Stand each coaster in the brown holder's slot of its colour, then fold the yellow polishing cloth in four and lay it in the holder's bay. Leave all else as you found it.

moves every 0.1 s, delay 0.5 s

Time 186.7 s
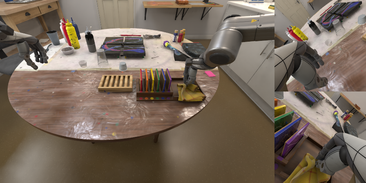C542 R557590364501600496500504600000t518547632i521562635m507558634r489555631e624508292 L397566368500600500492500400034t515474634i525424635m507424635r489424631e352524264 E505542

R501501505496500500500t503527486
R501500505496500500500t503527486
R500500505496500500500t503527486
R500501505496500500500t503527486
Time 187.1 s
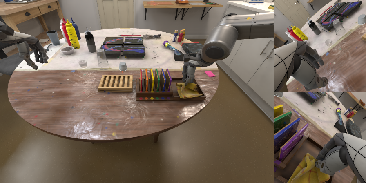C542 R557591367501599489500511599000t518547632i521562635m507558634r489555631e622509294 L397566368500600500492500400034t515474634i525424635m507424635r489424631e352524264 E505542

R500501506496500500500t503527486
R500501506496500500500t503527486
R500502505496500500500t503527486
R501502505496500500500t503527486
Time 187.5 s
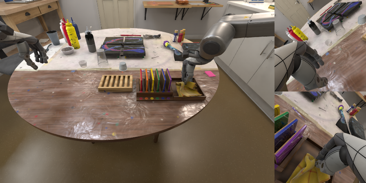C542 R557591369500599484500516599000t518547632i521562635m507558634r489555631e621510297 L397566368500600500492500400034t515474634i525424635m507424635r489424631e352524264 E505542

R501501505496500500500t503527486
R500500505496500500500t503527486
R500501505496500500500t503527486
R501501506497500500500t503527486
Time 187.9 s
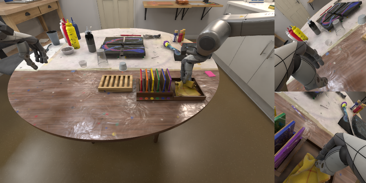C542 R557592371500597477500523597000t518547632i521562635m507558634r489555631e618512300 L397566368500600500492500400034t515474634i525424635m507424635r489424631e352524264 E505542

R501501505497500500500t503527486
R500501504497500500500t503527486
Rt503527486
R500500501499500500500t503527486
